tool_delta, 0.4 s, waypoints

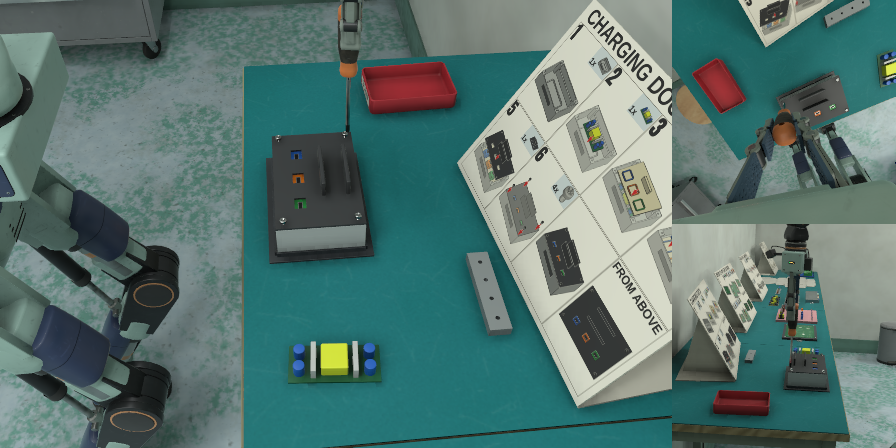R 21 444 757, 0 100 -1, -7 -1 -100, 31. Base. Camera 687, 0 74 68, 100 0 0

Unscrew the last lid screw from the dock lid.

R496503499500500609470 B500500500
